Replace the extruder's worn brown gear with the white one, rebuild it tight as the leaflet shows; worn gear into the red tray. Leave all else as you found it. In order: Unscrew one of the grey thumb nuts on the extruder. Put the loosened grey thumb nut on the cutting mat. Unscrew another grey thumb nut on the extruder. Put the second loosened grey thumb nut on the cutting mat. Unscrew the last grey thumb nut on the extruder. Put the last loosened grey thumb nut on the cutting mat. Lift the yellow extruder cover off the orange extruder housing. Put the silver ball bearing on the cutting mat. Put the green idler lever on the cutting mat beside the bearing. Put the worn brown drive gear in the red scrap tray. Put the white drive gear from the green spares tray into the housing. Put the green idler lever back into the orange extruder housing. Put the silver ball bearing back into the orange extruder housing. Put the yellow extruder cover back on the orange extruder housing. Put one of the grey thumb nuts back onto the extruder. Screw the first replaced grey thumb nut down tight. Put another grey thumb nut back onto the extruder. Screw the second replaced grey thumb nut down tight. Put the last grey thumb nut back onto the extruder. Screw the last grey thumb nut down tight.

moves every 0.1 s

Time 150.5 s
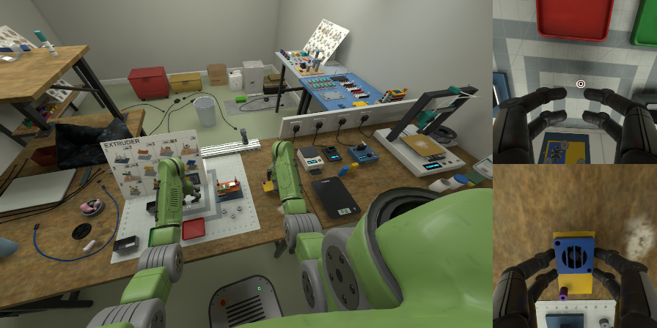C551 R535689366500600500522500402054t518465646i518535646m482535646r482465646e539632289 L429687345500600501404500473022t518519631i518481631m482481631r482519631e440634268

L522454508
L522455508
L520461507499499500500
L516474505499493500500
L514486504500485500500
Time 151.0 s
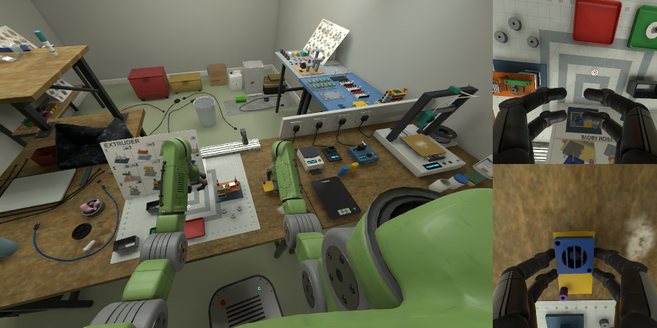C551 R534689366500600500522500402054t518465646i518535646m482535646r482465646e539632289 L439667349499600501405499469022t518519631i518481631m482481631r482519631e444626274

L516497505500473499500
L520502506500461499500
L524505506500452500500
L528505505500448500500
L530505504500447500500
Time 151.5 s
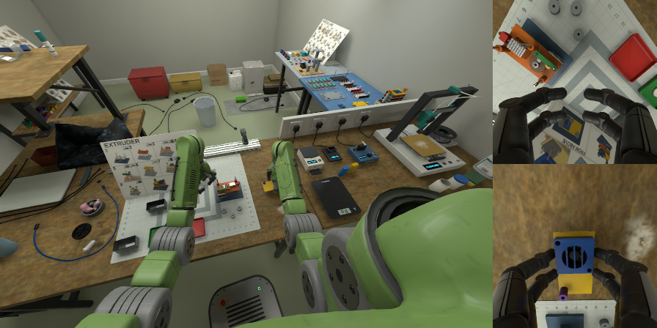C551 R535689366500600500522500402054t518465646i518535646m482535646r482465646e539632289 L451668352499600500448499415022t518519631i518481631m482481631r482519631e449628278

L530505503501448500500
L526504503501455500500
L521503502501464499500
L514501500501477499500
L506500499501488499500
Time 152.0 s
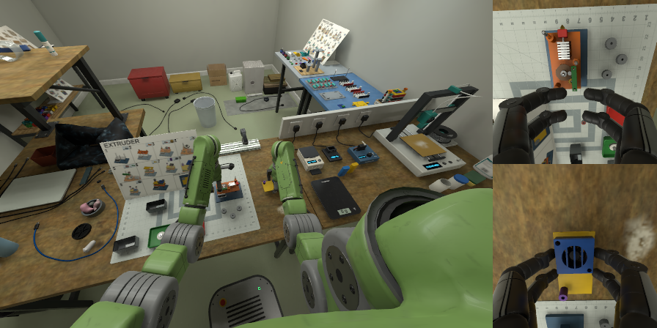C551 R534689366500600500522500402054t518465646i518535646m482535646r482465646e539632289 L463670354499600499518500402022t518519631i518481631m482481631r482519631e454629281

L502500499
L500499498500499500500
hold
hold
hold
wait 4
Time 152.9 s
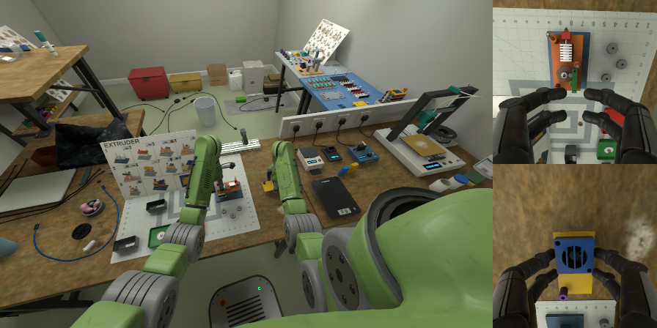C551 R534689366500600500522500402054t518465646i518535646m482535646r482465646e539632289 L464670354499600500521500402022t518519631i518481631m482481631r482519631e454629281

L499502498t500498499i500501499m500501499
L499506498t500496499i500505498m500504498r500496499
L499512499t500497500i500503500m500502500r500498500
L499518499t500499500i500501500m500501500r500498500
L499521498t500498499i500504498m500504499r500496498
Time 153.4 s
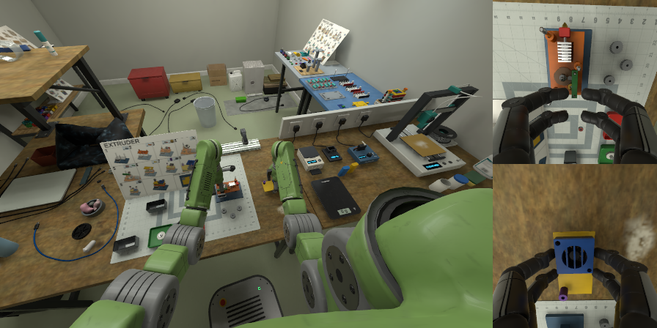C551 R534689366500600500522500402054t518465646i518535646m482535646r482465646e539632289 L464677354499600499521499402016t518516630i518484630m482483630r482517630e454630280

L499521499t500501500i500501500m500501500r500499500
L499515499t500499499i500504498m500504498r500496498
L499508498t500501501i500498501m500499501r500501501
L499503498t500500501
hold
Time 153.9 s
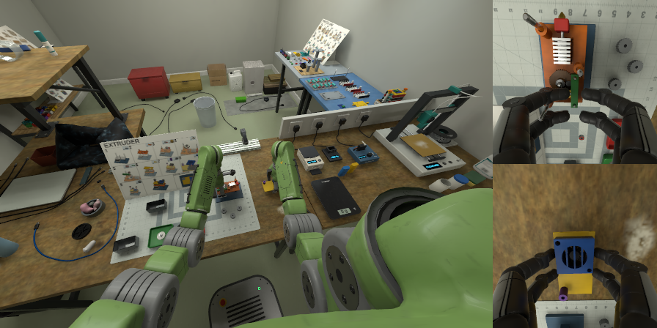C551 R534689366500600500522500402054t518465646i518535646m482535646r482465646e539632289 L464683354499600499521500402015t518516631i518485630m482485630r482515630e454632279

Li500499501
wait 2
Lt500495500i500505500m500505500r500496500
hold
Lt500495500i500505500m500505500r500495500
Lt500496500i500505500m500505500r500495500
Lt500501500i500501500m500505500r500495500
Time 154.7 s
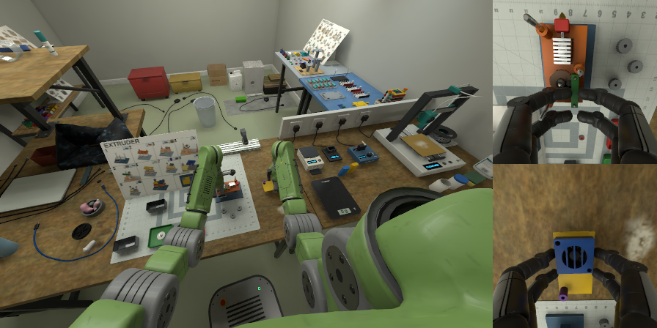C551 R534689366500600500522500402054t518465646i518535646m482535646r482465646e539632289 L464683354499600500521500402006t518511631i518489631m482490631r482511630e454632279

Li500500499m500505500r500495500
Lm500504500r500495500
Lt500498499i500504498m500502499r500499499
Lt500495498i500507497m500504497r500496497
hold
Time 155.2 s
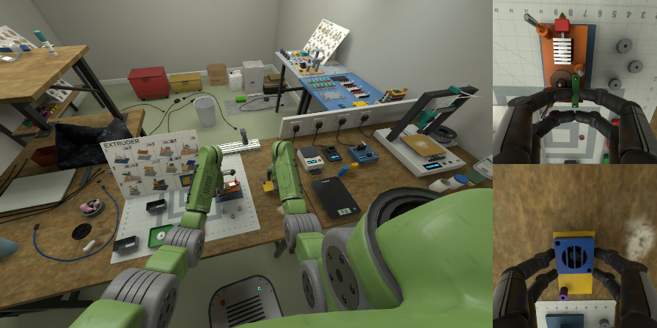C551 R534689366500600500522500402054t518465646i518535646m482535646r482465646e539632289 L464683354499600500521500402005t518511631i518490630m482494630r482507630e454632279

L500495498m500504497
L500492498t500496498i500507497m500504497r500496498
L499490499i500508496m500505497r500495497
L499490499t500495497i500509496m500506497r500494497
Lt500494496i500510495m500507496r500493496
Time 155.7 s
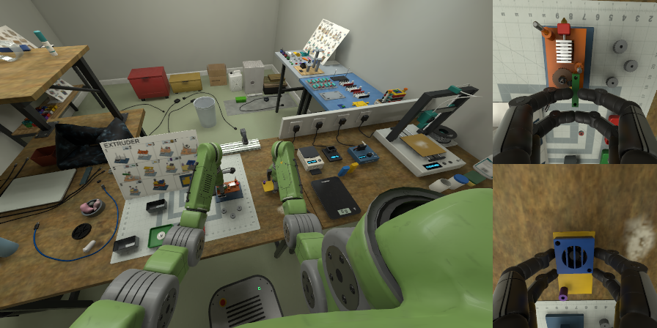C551 R534689366500600500522500402054t518465646i518535646m482535646r482465646e539632289 L464679354500600500521500402004t518510631i518490631m482495630r482506629e454631279

L499496498
Lt500493495i500511493m500508495r500492495
L499499499
Lt500492495i500512492m500510494r500491494
hold
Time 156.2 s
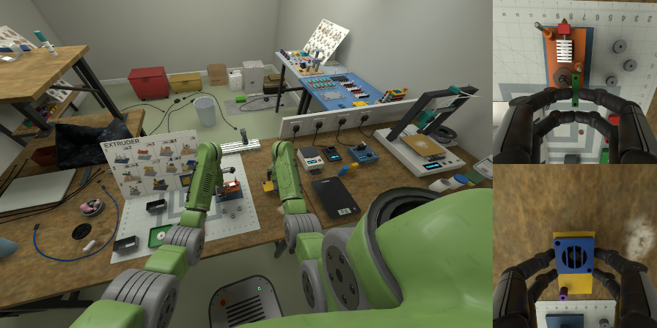C551 R534689366500600500522500402054t518465646i518535646m482535646r482465646e539632289 L464679354499600500521500402004t518510631i518490631m482495629r482506629e454631279

L500498498
L500495498
L500490498
L499479499
L499469499
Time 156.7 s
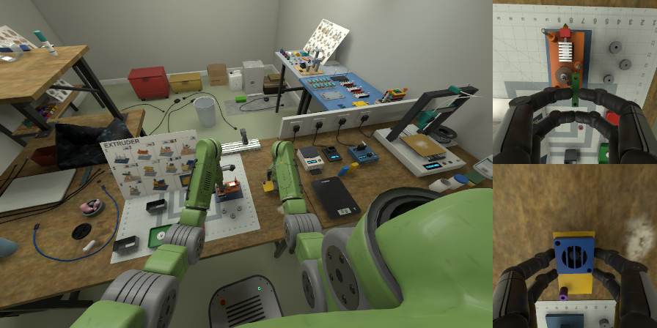C551 R534689366500600500522500402054t518465646i518535646m482535646r482465646e539632289 L464672354500600500521500402004t518510631i518490631m482495629r482506629e454630280

L497468498500503500500
L495474497500508500500
L488484497499518500500
L481493496499529500500
L473499495500541500500e488492495
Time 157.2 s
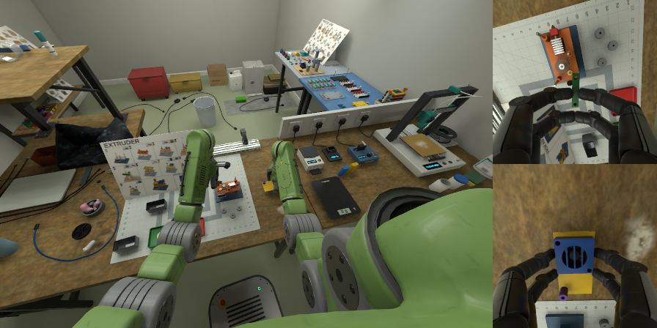C551 R534689366500600500522500402054t518465646i518535646m482535646r482465646e539632289 L458663353500600500489500401004t518510631i518490631m482495629r482506629e452626281

L470500493500550500500
L469499492500554500500
L471499492500554500500
L474499491500551500500
L478501491499545500500
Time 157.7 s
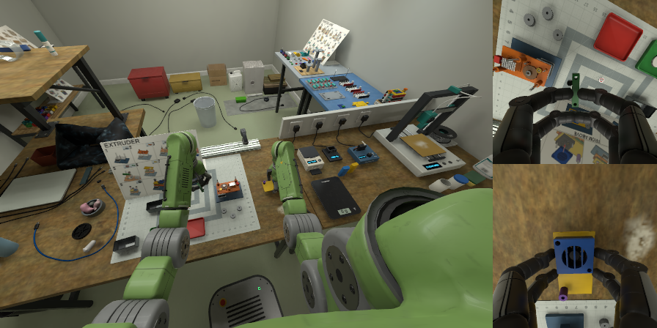C551 R535689366500600500522500402054t518465646i518535646m482535646r482465646e539632289 L444663350501600500413501450004t518510631i518490631m482495629r482506629e446623276

L485506493499532501500
L491513496500519501500
L496526497500509500500
L498539498
L500549498
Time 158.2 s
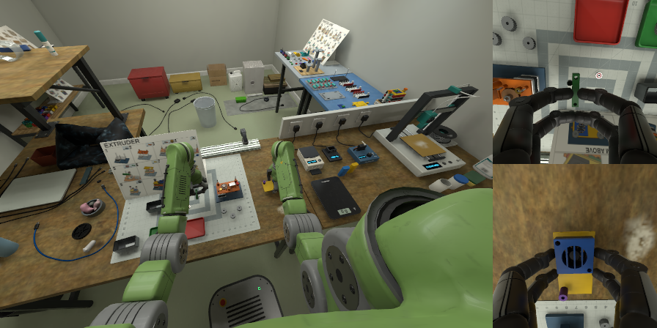C551 R534688366500600500522500402054t518465646i518535646m482535646r482465646e539632289 L440677349500600499403500474004t518510631i518490631m482495629r482506629e444627274

L500551499
L500545498
L500533499
L500521499
L500513499
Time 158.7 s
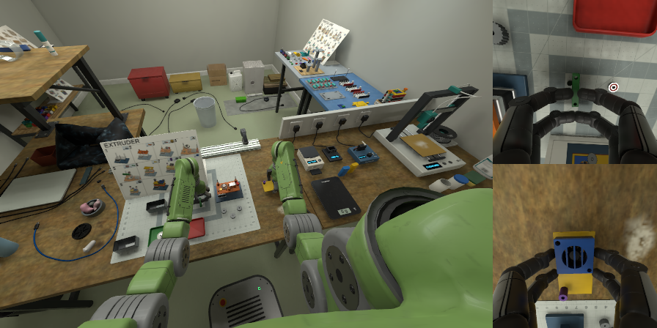C551 R535689366500600500522500402054t518465646i518535646m482535646r482465646e539632289 L440695349500600499404500474004t518510631i518490631m482495629r482506629e444633272

L500509498
L500506498
L500503499501500500500
hold
hold
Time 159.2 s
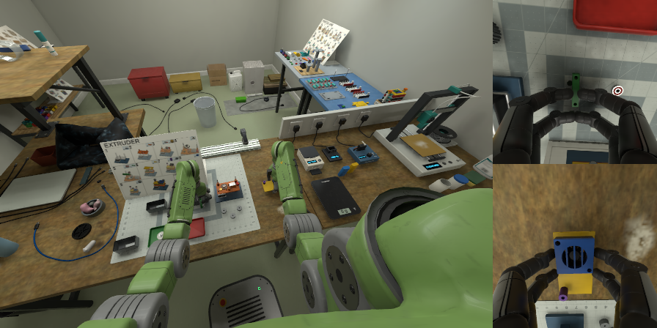C551 R535689366500600500522500402054t518465646i518535646m482535646r482465646e539632289 L440698349500600500404500473004t518510631i518490631m482495629r482506629e444634271

hold
Lt500496498i500507497m500505498r500495498
Lt500500499i500501500m500501500r500499500
Lt500501500i500499500m500499500r500501500
Lt500502500i500498500m500498500r500502500
Lt500503500i500497500m500498499r500502499
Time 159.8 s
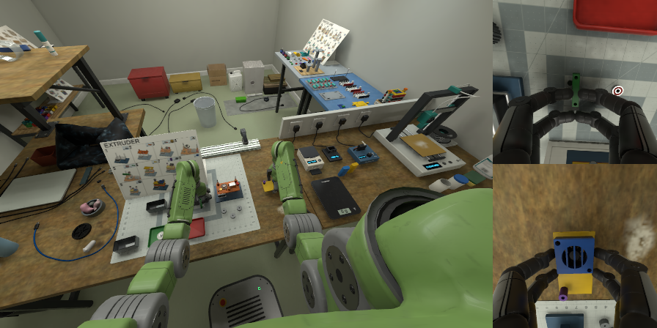C551 R535689366500600500522500402054t518465646i518535646m482535646r482465646e539632289 L440698349500600500404500473006t518511631i518490631m482493630r482508630e444634271

Lt500505500i500494500m500493500r500506500
Lt500505500i500494500m500491501r500508501
Lm500492501r500507501
hold
Lr500502500
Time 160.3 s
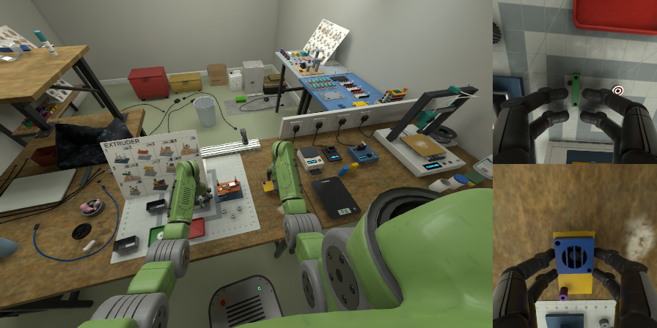C551 R535689366500600500522500402054t518465646i518535646m482535646r482465646e539632289 L440698349500600500404500473018t518517631i518483631m482484631r482516630e444634271

Lm500499500
L499497498
L500492498
L500481499
L500469499
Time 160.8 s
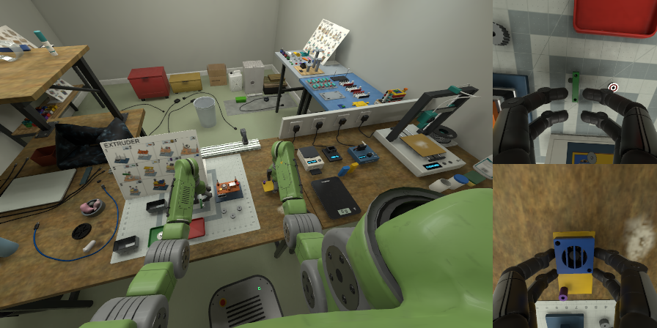C551 R535689366500600500522500402054t518465646i518535646m482535646r482465646e539632289 L440693349500600500404500473019t518517631i518483631m482483631r482517630e444634271

L499456499
L500449499
L500449499
L501455500
L505469502500500499500
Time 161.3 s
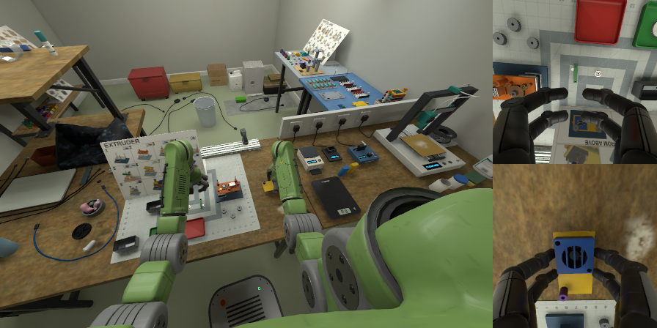C551 R535689366500600500522500402054t518465646i518535646m482535646r482465646e539632289 L441669349500600501404500473019t518517631i518483631m482483631r482517630e444627273

L511482506501500498500
L522494512503499496500
L533501518505498494500
L542506522507498493500
L545507524508498492500
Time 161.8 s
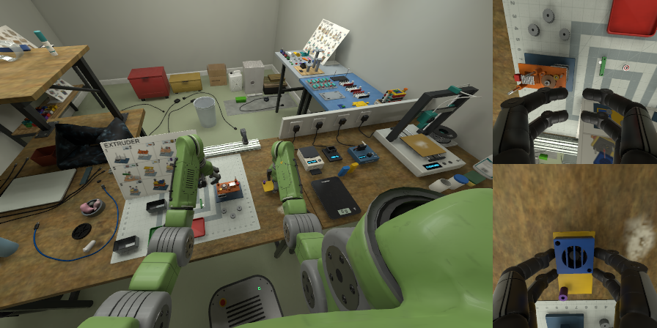C551 R535689366500600500522500402054t518465646i518535646m482535646r482465646e539632289 L457668358509599508405511472019t518517631i518483631m482483631r482517630e448626277

L540506521507498492500
L532504516506499494500
L520502509505500496500
L510501504
hold
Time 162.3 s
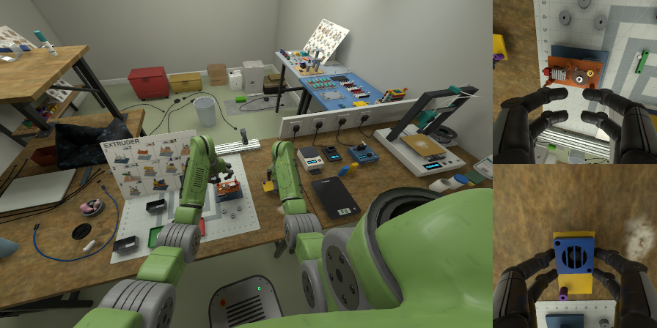C551 R534689366500600500522500402054t518465646i518535646m482535646r482465646e539632289 L469670365516598515406520472019t518517631i518483631m482483631r482517630e451627280

L500499499501499499500
L499499499
hold
hold
hold
L499501498t500498499i500502499m500502499r500498499
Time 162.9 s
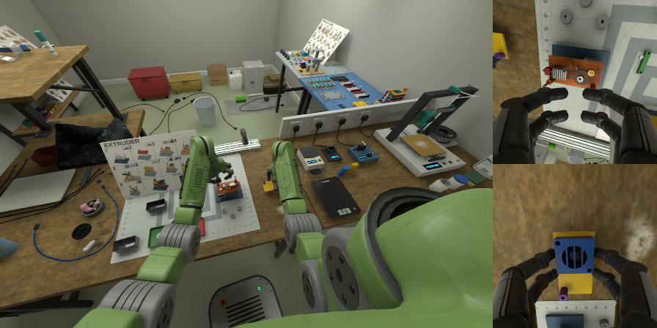C551 R534689366500600500522500402054t518465646i518535646m482535646r482465646e539632289 L469670365516597516407521471019t518517631i518483631m482483631r482517630e451627280

L499503498t500495498i500506497m500506497r500495498
L500509498t500498499i500502499m500502499r500498499
L500514499i500500501m500499501r500500501
L500517499t500502501
L499518499t500501501
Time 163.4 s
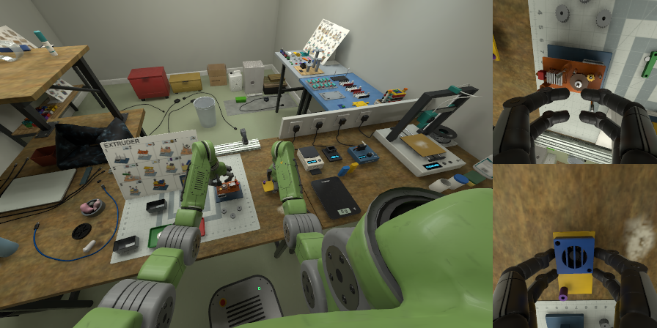C551 R534689366500600500522500402054t518465646i518535646m482535646r482465646e539632289 L469677365516597516407520471014t518515630i518485631m482485630r482515630e451628279

L499517499
L499515499r500501500
L500510498
L500506498
hold
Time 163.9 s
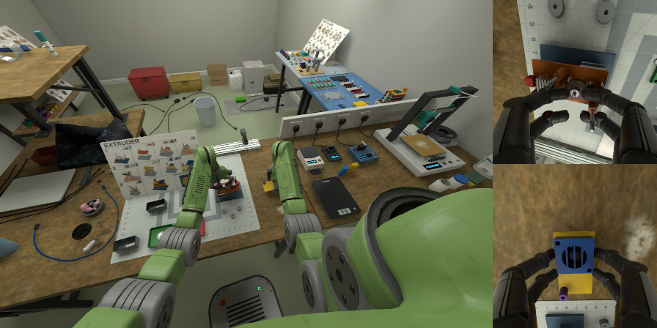C551 R534689366500600500522500402054t518465646i518535646m482535646r482465646e539632289 L469683365516597516407520471015t518516631i518485631m482484631r482516631e451630278

L499500499
Li500499500
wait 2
Lt500495500i500505500m500505500r500495500
hold
Lt500495500i500505500m500505500r500495500
Lt500496500i500500499m500505500r500495500
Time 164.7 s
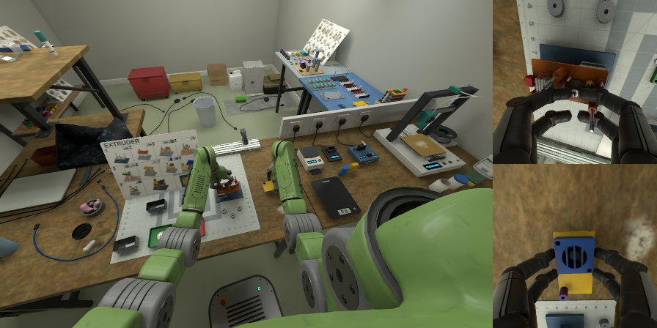C551 R534689366500600500522500402054t518465646i518535646m482535646r482465646e539632289 L469683365516597516407521471008t518511631i518488631m482489631r482511631e451630278

Lt500501500i500499500m500505500r500495500
Lt500502499m500505500r500495500
Lt500500499i500501500m500501500r500499500
Lt500496498i500505498m500503498r500497498
Lt500495498i500506497m500504496r500496496
Lr500496497
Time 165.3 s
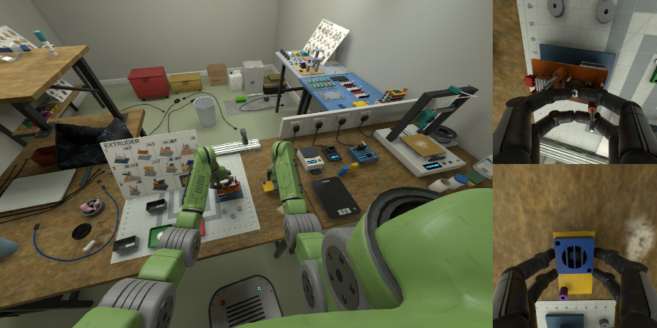C551 R534689366500600500522500402054t518465646i518535646m482535646r482465646e539632289 L469683365516597516407521471007t518511631i518488630m482494630r482506629e451630278

L500496498t500496498m500504498
L500493498t500495498i500506498m500504498r500496498
L499488499i500507497m500505498r500495498
L499484499t500494497i500508496m500506497r500494497
L499486499t500494496i500510495m500507496r500493496
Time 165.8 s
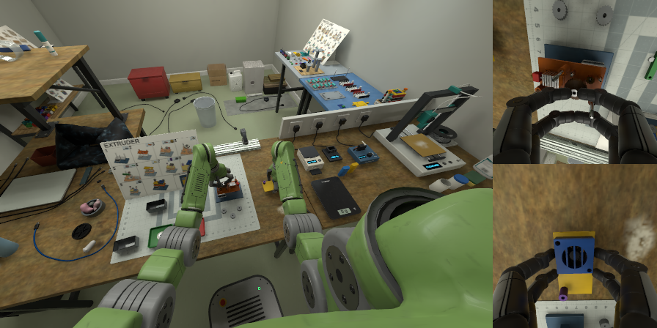C551 R534689366500600500522500402054t518465646i518535646m482535646r482465646e539632289 L469678365516597516407521471006t518510631i518488631m482494629r482506629e451629278

L500490498
hold
hold
L499499499
hold
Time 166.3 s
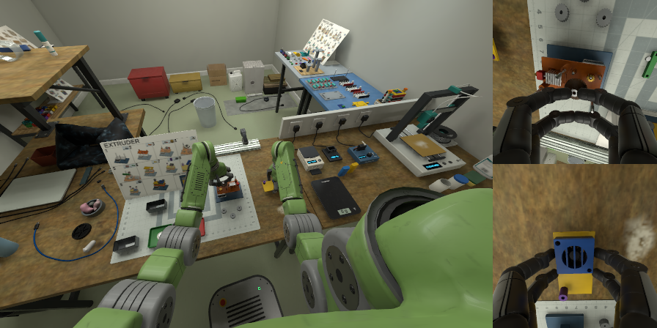C551 R534689366500600500522500402054t518465646i518535646m482535646r482465646e539632289 L469676365516597516407521471006t518510631i518488631m482494629r482506629e451629279

hold
hold
L500496498
L500490498
L500479499
L499471498
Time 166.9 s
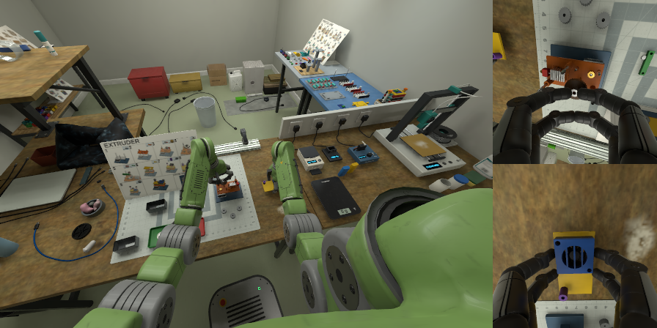C551 R534689366500600500522500402054t518465646i518535646m482535646r482465646e539632289 L469670365516597516407521471006t518510631i518488631m482494629r482506629e451628279

L497471495
L494477491499500501500
L487486481499500502500
L480494470499500503500
L473499459498499504500
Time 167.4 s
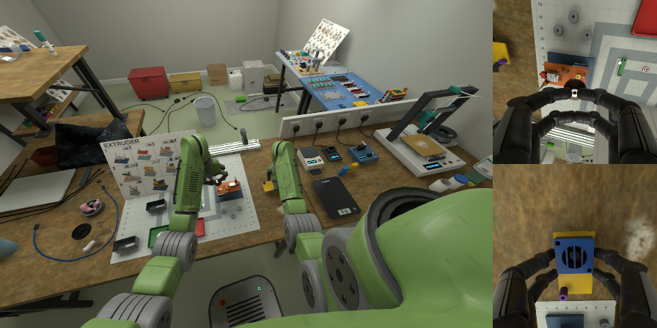C551 R534689366500600500522500402054t518465646i518535646m482535646r482465646e539632289 L463662356513598516406518471005t518510631i518488631m482494629r482506629e450628275

L468499453498499505500
L467500451498500505500
L470501454497500505500
L476503463497500504500
L481507473498500503500
